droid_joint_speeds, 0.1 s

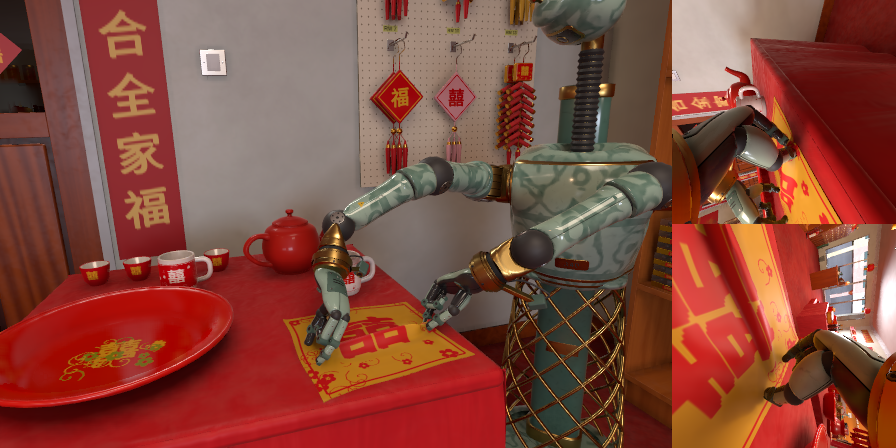R joints 105 10 -38 47 -91 48 54, 578 -330 10, 37 -33 -87, 66 75 0, 27, tips 10 13 104, 11 69 105, 5 37 58. L joints 103 -21 44 50 20 -30 -137, 428 -203 11, 51 -42 -75, 62 79 -2, 0, tips 12 -34 103, 14 -45 104, 5 -38 53. Torso joints 483. Camera 1044 -22 327, -85 -48 -22, -49 87 -3

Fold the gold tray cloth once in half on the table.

[0.36, -0.12, -0.10, 0.33, -0.08, 0.11, 0.02, 0.77, 0.000, 0.000, 0.000, 0.000, 0.000, 0.000, 0.000, 0.000, -0.015, 0.17, 0.06, 0.06, 0.21, 0.02, 0.08, 0.02, 1.00, 0.000, 0.000, 0.000, 0.000, 0.000, 0.000, 0.000, 0.000, 0.000, 0.001]
